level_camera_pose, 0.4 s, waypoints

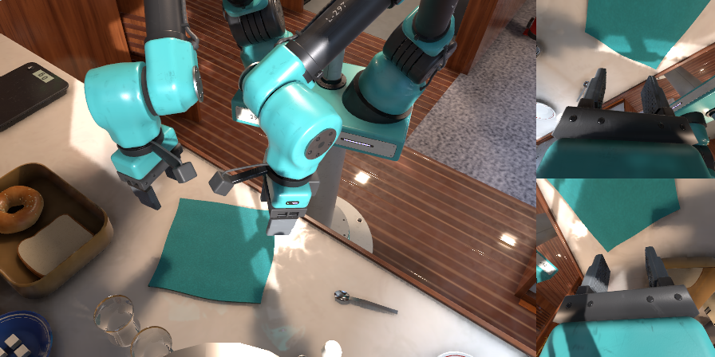R -173 579 483, 14 99 -4, -52 4 -85, 56. L 17 575 429, -16 99 0, -15 -2 99, 56. Camera 714, 1 76 66, 100 -1 0
R457645371514599496448504415056 L504644357484599500485498599056

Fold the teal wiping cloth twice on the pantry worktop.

R458664366518598498484501401056 L498664356481598503516500599056
